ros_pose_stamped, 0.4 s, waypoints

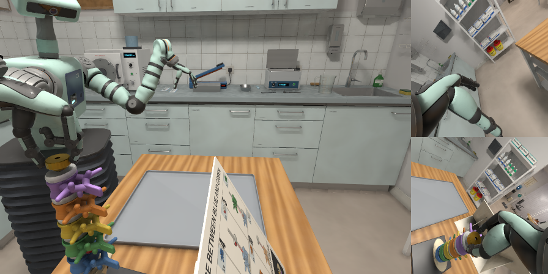R 270 -667 1161, 0 0 -100, 100 7 0, 16, tips 14 19 105, 13 59 106, 5 38 58. L 535 166 1108, 0 0 -100, -100 0 0, 81, tips 13 10 103, 18 -89 104, 3 -90 105. Base. Camera 417 -988 1305, 17 91 -37, 98 -19 -1
right_pose: {position: {x: 0.2702, y: -0.6668, z: 1.1608}, orientation: {x: 0.682, y: 0.731, z: 0.000, w: 0.002}}
right_gripper: {position: 0.0163}
right_thumb: {thumb_x: 0.0137, thumb_y: 0.0192, thumb_z: 0.1048}
right_index: {index_x: 0.0127, index_y: 0.0586, index_z: 0.1055}
right_middle: {middle_x: 0.0054, middle_y: 0.0377, middle_z: 0.0582}
left_pose: {position: {x: 0.5353, y: 0.1664, z: 1.1085}, orientation: {x: -0.707, y: 0.707, z: 0.002, w: 0.000}}
left_gripper: {position: 0.0806}
left_thumb: {thumb_x: 0.0128, thumb_y: 0.0103, thumb_z: 0.1033}
left_index: {index_x: 0.0178, index_y: -0.0890, index_z: 0.1043}
left_middle: {middle_x: 0.0034, middle_y: -0.0895, middle_z: 0.1053}
base: {forward: 0.0000, left: 0.0000, turn_left: 0.000}

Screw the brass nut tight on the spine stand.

right_pose: {position: {x: 0.2700, y: -0.6666, z: 1.1611}, orientation: {x: 0.683, y: 0.731, z: 0.000, w: 0.002}}
right_gripper: {position: 0.0178}
right_thumb: {thumb_x: 0.0015, thumb_y: 0.0196, thumb_z: 0.1047}
right_index: {index_x: 0.0249, index_y: 0.0584, index_z: 0.1054}
right_middle: {middle_x: 0.0054, middle_y: 0.0377, middle_z: 0.0575}
left_pose: {position: {x: 0.5351, y: 0.1666, z: 1.1085}, orientation: {x: -0.707, y: 0.707, z: 0.002, w: 0.000}}
base: {forward: 0.0001, left: 0.0001, turn_left: 0.000}
